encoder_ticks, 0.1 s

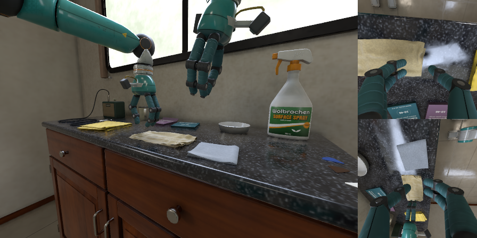R joints 127 23 -62 85 91 -89 -89, 451 170 966, 10 25 -96, -100 1 -10, 26, tips 0 -22 146, 12 21 147, -12 21 147. L joints 133 96 -108 103 -77 79 121, 494 404 870, 0 5 -100, -1 100 5, 44, tips 0 31 145, 12 -30 146, -12 -30 147. Torso joints 360. Head 33 8. Camera 170 50 942, 83 54 -14, 55 -84 0
3492,2306,1338,3013,3087,1033,1033,26,0,-22,146,12,21,147,-12,21,147,3558,3141,815,3217,1170,2951,3420,44,0,31,145,12,-30,146,-12,-30,147,360,2425,2138

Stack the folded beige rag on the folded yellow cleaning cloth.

3492,2307,1338,3013,3087,1033,1033,26,0,-22,146,12,21,147,-12,21,147,3523,3154,815,3203,1208,2900,3377,44,0,31,145,12,-30,147,-12,-30,147,360,2425,2139
